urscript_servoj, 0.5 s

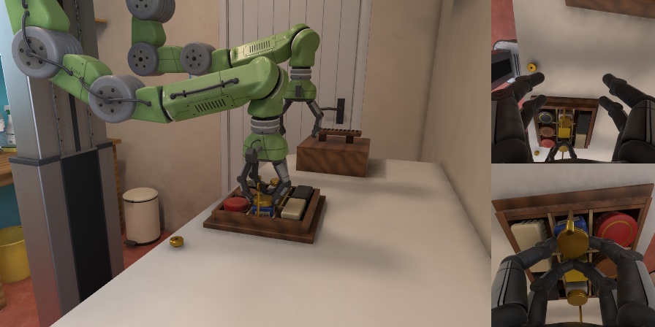R joints -15 7 40 57 140 128 -29, 539 -51 64, 0 10 -99, -100 1 0, 34, tips 19 -25 145, 18 25 146, -18 4 145, -18 -5 145. L joints 6 -6 85 27 131 133 -50, 537 249 161, 0 0 -100, 100 10 0, 79, tips 19 48 146, 18 -48 147, -18 -48 147, -18 48 146. Torso joints 848. Base. Camera 763 -740 333, -36 90 -26, 93 37 0
servoj([-0.2575, 0.1218, 0.6922, 0.9971, 2.4474, 2.2343, -0.5120]) # right
rq_move(186) # right
set_thumb([0.019, -0.025, 0.145]) # right
set_index([0.018, 0.025, 0.146]) # right
set_middle([-0.018, 0.004, 0.145]) # right
set_ring([-0.018, -0.005, 0.145]) # right
servoj([0.1102, -0.1102, 1.4788, 0.4682, 2.2814, 2.3221, -0.8682]) # left
rq_move(95) # left
set_thumb([0.019, 0.048, 0.146]) # left
set_index([0.018, -0.048, 0.147]) # left
set_middle([-0.018, -0.048, 0.147]) # left
set_ring([-0.018, 0.048, 0.146]) # left
set_torso([0.848])
set_base([0.000, 0.000, 0.0000])

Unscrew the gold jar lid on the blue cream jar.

servoj([-0.2571, 0.1140, 0.7051, 0.9847, 2.4503, 2.2299, -0.6309]) # right
rq_move(216) # right
set_thumb([0.019, 0.012, 0.126]) # right
set_index([0.018, -0.028, 0.112]) # right
set_middle([-0.018, -0.041, 0.104]) # right
set_ring([-0.018, 0.039, 0.105]) # right
servoj([0.1096, -0.1088, 1.4779, 0.4674, 2.2811, 2.3221, -0.8678]) # left
rq_move(94) # left
set_thumb([0.019, 0.048, 0.147]) # left
set_index([0.018, -0.047, 0.147]) # left
set_middle([-0.018, -0.047, 0.147]) # left
set_base([0.000, 0.000, 0.0001])
